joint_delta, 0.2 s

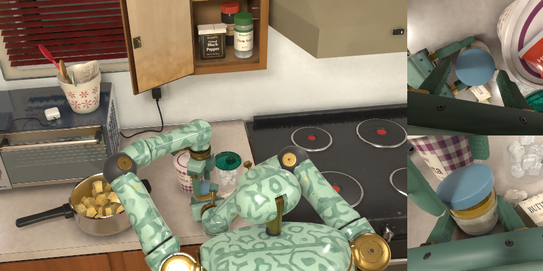R joints 135 -22 -116 101 -162 101 98, 517 152 23, 92 11 -38, 12 -99 0, 60. L joints 148 31 -119 99 154 -98 148, 518 153 90, 0 -1 -100, 88 -47 0, 72. Torso joints 185. Camera -713 206 1175, 81 -4 -59, -8 -100 -4

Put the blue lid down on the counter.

R499501500500500499500491 L493503499506488508500500
